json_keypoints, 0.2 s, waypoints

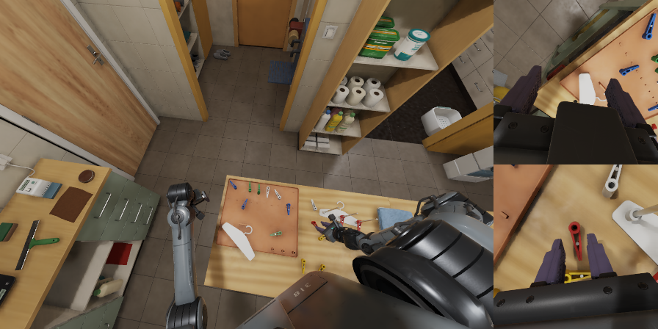R 53 -417 65, 38 4 -92, 11 -99 0, 33. L 453 96 266, 0 0 -100, 0 -100 0, 94. Base. Camera 211 -30 1043, 35 -21 -91, -51 -86 0
{"right": {"points": [7.2, -421.7, 175.8, 50.2, -390.8, 64.9, 55.8, -443.1, 65.0]}, "left": {"points": [453.2, 95.6, 386.5, 453.2, 38.6, 266.5, 453.2, 152.6, 266.4]}, "base": [0.0, 0.0, 0.000]}

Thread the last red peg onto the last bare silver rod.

{"right": {"points": [16.1, -419.8, 154.6, 58.4, -388.6, 43.6, 64.1, -441.0, 43.6]}, "left": {"points": [453.4, 95.7, 386.5, 453.4, 38.7, 266.5, 453.5, 152.7, 266.5]}, "base": [0.2, -0.7, -0.001]}
